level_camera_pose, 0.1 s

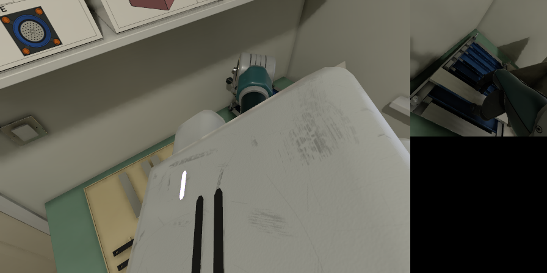R 188 757 810, 0 100 0, 82 0 57, 29, tips 14 25 124, 23 69 125, 6 69 125, -10 43 56, -22 42 51. Base. Camera 1649, -5 76 65, 100 7 0
R547689452500600500582500557029t500500500i500500500m500500500r500500500l500500500 B500500500

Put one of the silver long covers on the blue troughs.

R547690453500600501582500557014t502516496i499492498m500491497r501499500
